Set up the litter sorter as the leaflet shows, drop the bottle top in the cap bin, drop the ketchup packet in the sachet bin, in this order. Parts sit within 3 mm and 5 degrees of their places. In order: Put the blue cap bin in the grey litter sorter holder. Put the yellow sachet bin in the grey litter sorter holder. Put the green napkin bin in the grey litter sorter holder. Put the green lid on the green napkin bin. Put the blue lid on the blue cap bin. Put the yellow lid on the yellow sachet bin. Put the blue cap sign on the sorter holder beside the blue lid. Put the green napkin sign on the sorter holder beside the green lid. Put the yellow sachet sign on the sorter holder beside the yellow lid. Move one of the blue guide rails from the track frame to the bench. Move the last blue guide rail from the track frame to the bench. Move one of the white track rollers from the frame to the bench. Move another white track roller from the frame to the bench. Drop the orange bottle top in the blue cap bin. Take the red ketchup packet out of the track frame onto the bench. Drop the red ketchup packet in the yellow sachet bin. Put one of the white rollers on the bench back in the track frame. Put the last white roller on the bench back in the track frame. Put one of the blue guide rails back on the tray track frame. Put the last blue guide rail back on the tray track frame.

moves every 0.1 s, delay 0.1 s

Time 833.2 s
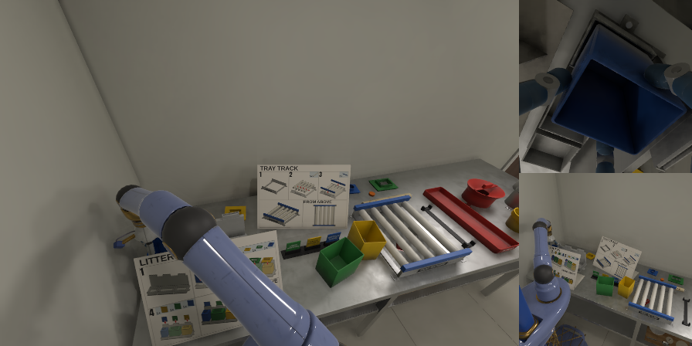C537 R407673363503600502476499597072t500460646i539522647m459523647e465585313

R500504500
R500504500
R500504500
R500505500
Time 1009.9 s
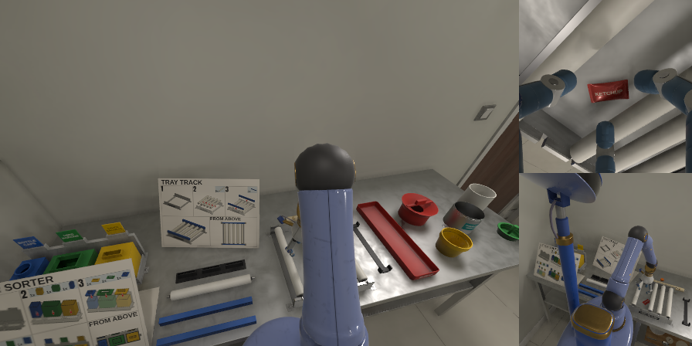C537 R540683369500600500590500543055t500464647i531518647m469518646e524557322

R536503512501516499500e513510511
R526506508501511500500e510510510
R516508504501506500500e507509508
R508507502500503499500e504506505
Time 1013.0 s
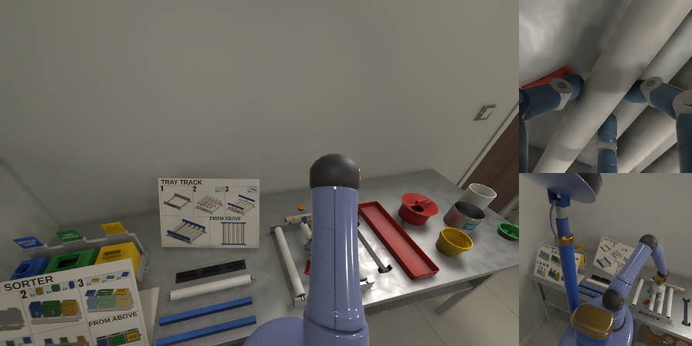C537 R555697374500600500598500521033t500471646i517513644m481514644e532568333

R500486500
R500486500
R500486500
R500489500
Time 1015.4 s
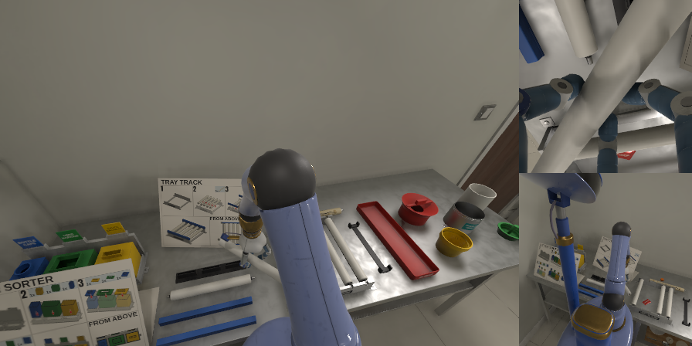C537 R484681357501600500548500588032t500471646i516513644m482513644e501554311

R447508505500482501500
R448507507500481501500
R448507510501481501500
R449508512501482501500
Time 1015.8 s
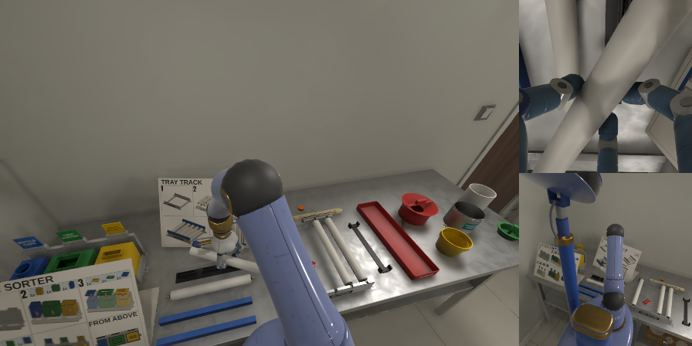C537 R461685361501600500521500598032t500471646i516513645m482513644e490562315

R449509514500482501500
R450511517500483501500
R451515519500483501500
R453519519501484501500
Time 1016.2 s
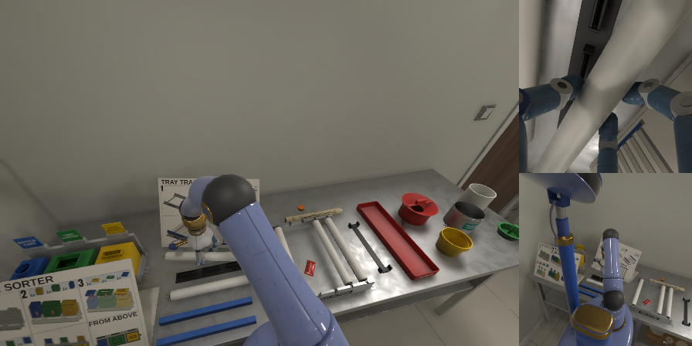C537 R439690368501600499495501600032t500471646i516513645m482513644e480575321

R461522516501487501500t500510497i497494498m503495498
R471523513501490501500
R482521508501494501500
R491518504501497501500
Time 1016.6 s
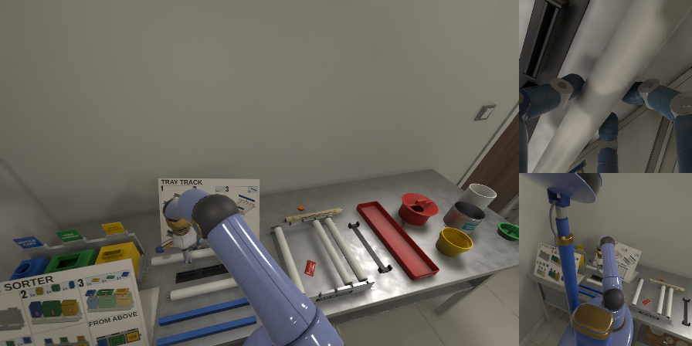C537 R425700373501600499479501598032t500471646i516513645m483513644e473591326

R497513501
R500508501t500509497i498495498m502496498
R500504501m501496499
R501503500i499495499
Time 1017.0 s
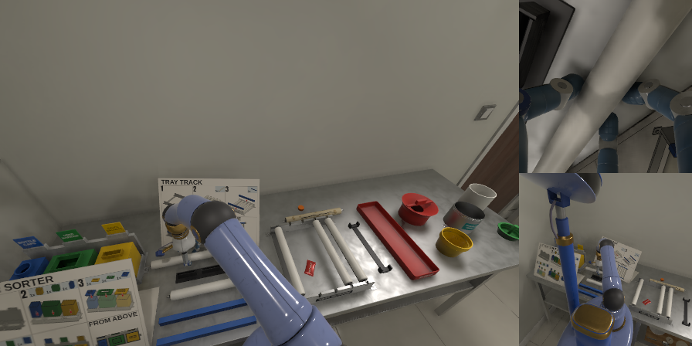C537 R424705374500600500478500598032t500471646i516514644m482514644e472595327

Ri498495498m502495498
Rt500510497i497494498m503495498
R500500500
Ri496494498m504494498
hold
Ri497494498
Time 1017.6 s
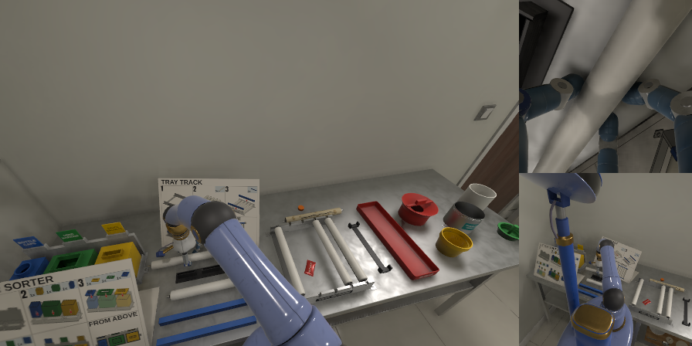C537 R424705374500600500478500598032t500471647i516513644m483513644e471595327

Rm503495498
hold
Rt500509497i498495499m502496499
Rt500506498i502497500m498497500
Rt500499499i509501501m492501501
Rt500494500i513504502m488504502
Rt500494500i514504502m487504502
Rt500495501i511504502m490503502
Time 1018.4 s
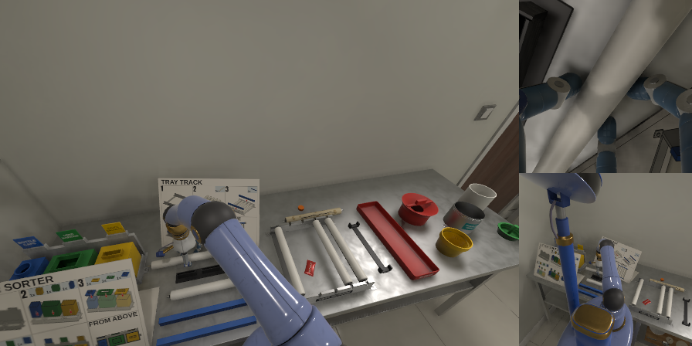C537 R424705374500600500478500598048t500467646i527516646m473516646e471595327

Rt500498500i504501500m496501500
Ri501500500
Rm501500500
R500497500
R500494500
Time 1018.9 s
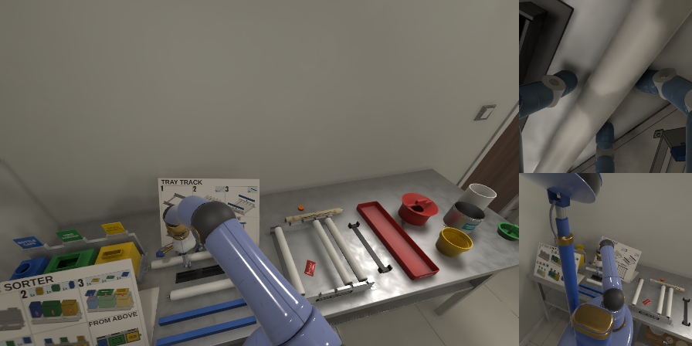C537 R424705374500600500478500598055t500465646i531518647m469518646e472595327

R501486499
R502477499
R507467499
R513460500t500502500i498499500m503499500
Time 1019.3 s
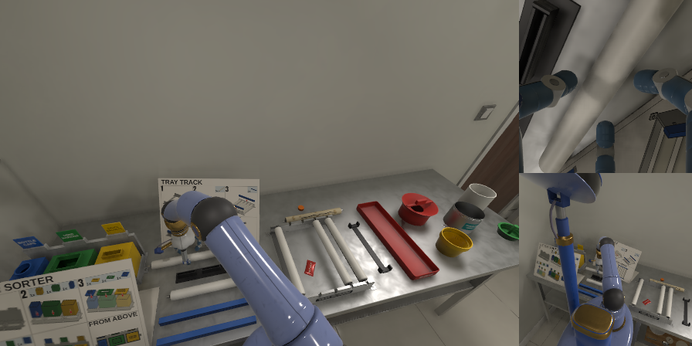C537 R426695373500600500478500598054t500465646i531518647m469518647e474588325

R525460500t500505500i496498500m504498500
R535464501i496498500m504498500
R543470501t500502499m503498499
R546476501t500505499i493496498m507496498
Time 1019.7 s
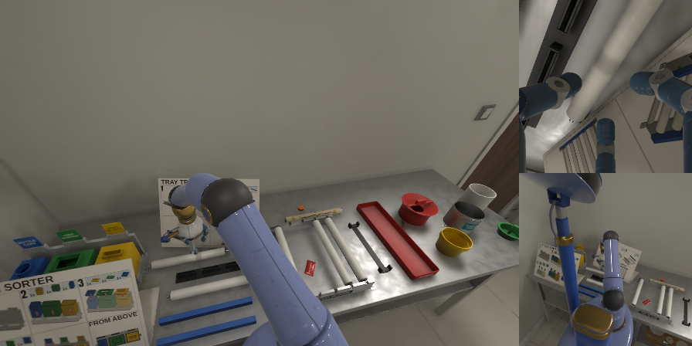C537 R440680373499600501478499598046t500469646i527516646m473516646e484572322

R546479501t500501500i498499500m502499500
R543481501t500504499i495497498m505497498
R537484501t500498501i502501501m497501501
R529488501
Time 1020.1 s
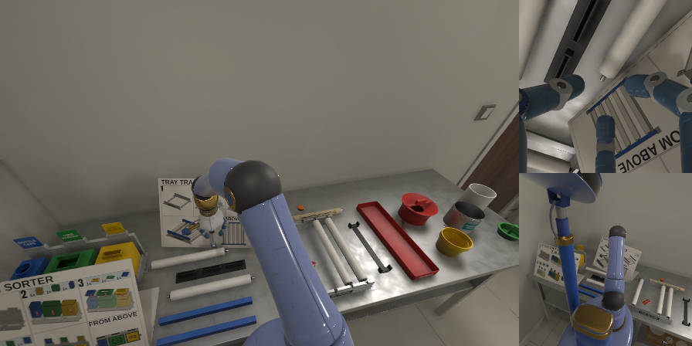C537 R459671374499600501478499598039t500471646i524514646m477513645e495561319

R517493501t500498501
hold
hold
hold
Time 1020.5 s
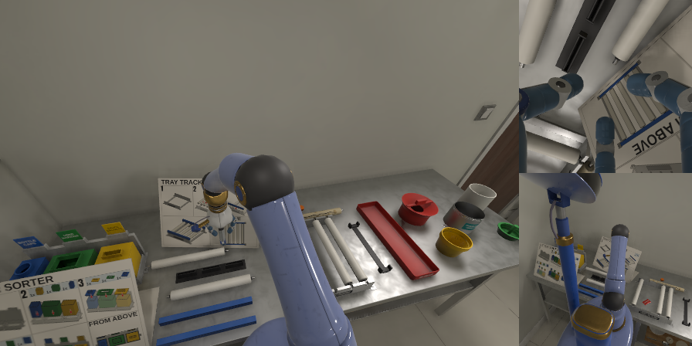C537 R462670374500600500478500598043t500470646i525515646m474515646e498560318

B500499500
B502491499
B504477498
B507462498
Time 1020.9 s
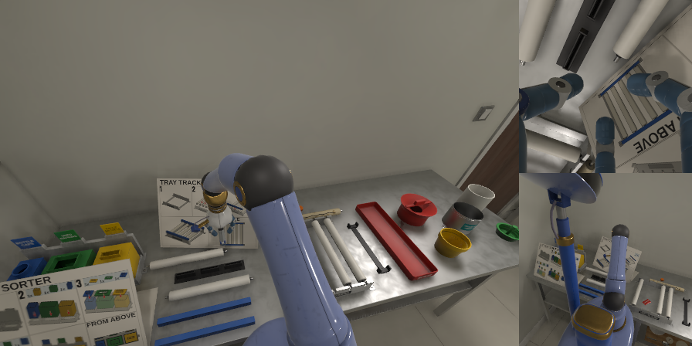C537 R462670374500600500478500598043t500470646i525515647m474515646e496560317

B509453497
B509451497
B508454497
B507463498
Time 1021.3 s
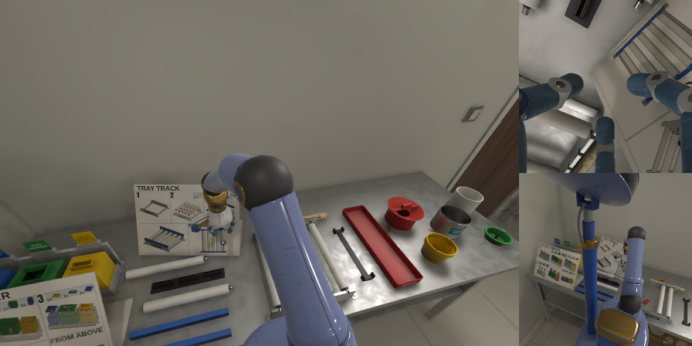C537 R462670374500600500478500598043t500470646i525515647m474515646e497560318

B504478498
hold
hold
hold
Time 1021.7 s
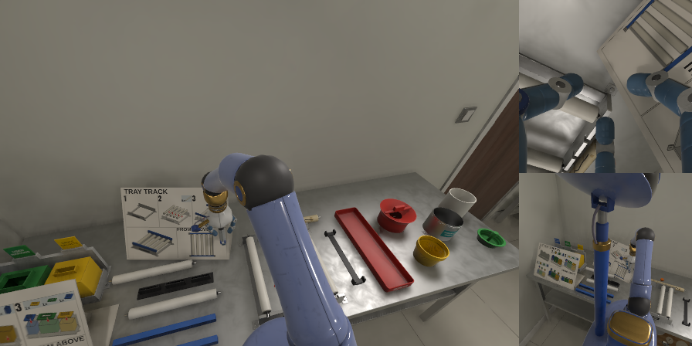C537 R462670374500600500478500598043t500470646i525515647m474515646e498560318

hold
hold
hold
hold
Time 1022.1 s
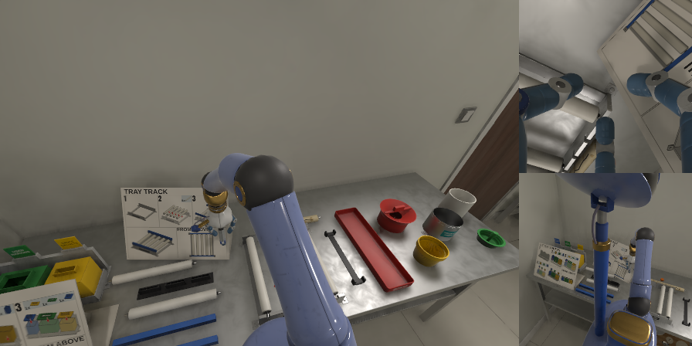C537 R462670374500600500478500598043t500470646i525515647m474515646e498560318

hold
R513501501500496500500
R527504503500491500500
R540506506501486499500
R547508510501483499500
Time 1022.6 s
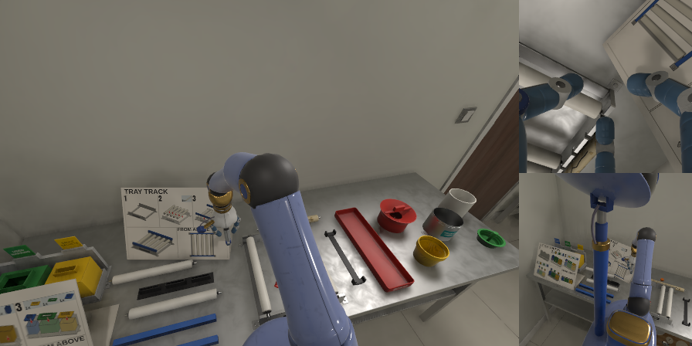C537 R470671375500600500469500595043t500470646i525515647m474515646e503558319

R550509514501481499500
R552510520501479499500
R549510525501478499500
R545510530501478499500
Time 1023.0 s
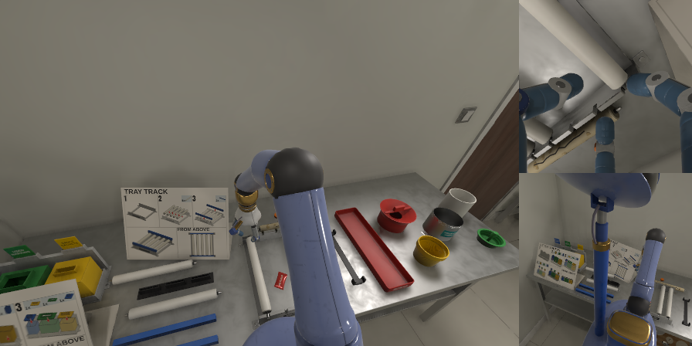C537 R492675382501600502442499582043t500470646i525515647m474515646e515560324

R540511534501478499500
R536511539502478499500
R531511543502478500500
R526512546502479500500
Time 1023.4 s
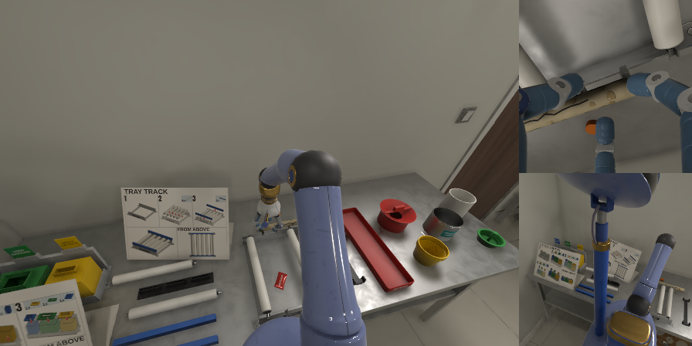C537 R509680398501600504418498558043t500470646i525515647m474515646e525570334

R520514549502480500500
R514515550502480500500
R510515546503483500500
R506516540503486500500
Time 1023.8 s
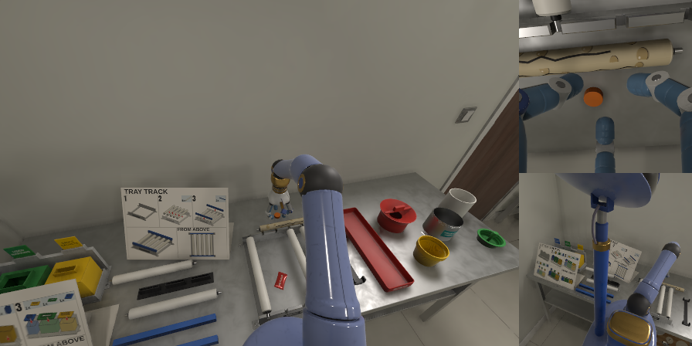C537 R517686419499600505405497531043t500470646i525515647m474515646e530589345

R503516528502491500500
R500514517502495500500
R498509509
R498505504501499499500
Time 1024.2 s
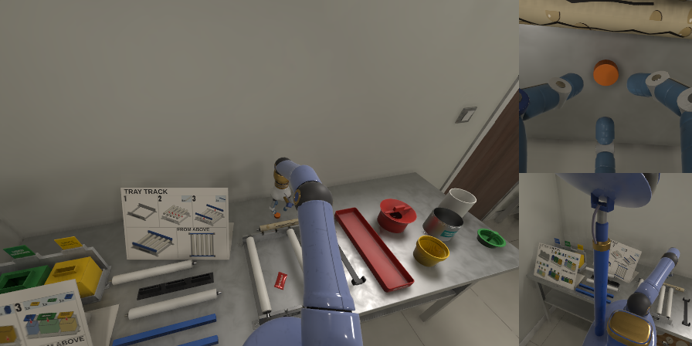C537 R519692429498600506402497519043t500470646i525515647m474515646e530603350

hold
hold
hold
hold
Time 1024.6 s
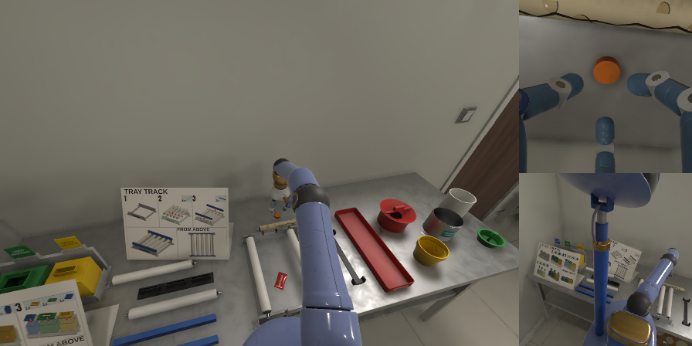C537 R519693430499600507402497518043t500470646i525515647m474515646e529603350

R499509499500500501500
R499518498
R500520499
R500518499
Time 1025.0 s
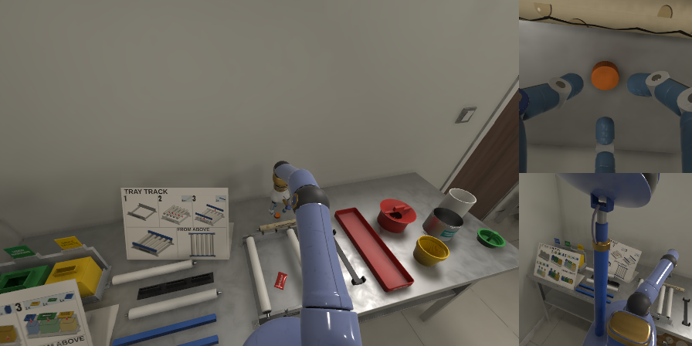C537 R518698430498600507402497518043t500470646i525515647m474515646e529606350

R500514500
R500511500t500502500i498499500m502499500
R500508500
R500504500t500506499i493496498m507496498
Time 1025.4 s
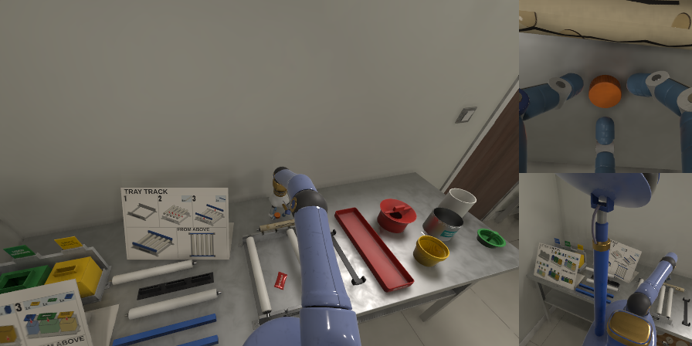C537 R518704430498600507402497518041t500471646i524514647m475514646e529610351

Rt500503500i498499500m503499500
Rt500504499i494497498m506497498
R500500500t500500501i500500501m500501501
Rt500506501i495497501m504498501
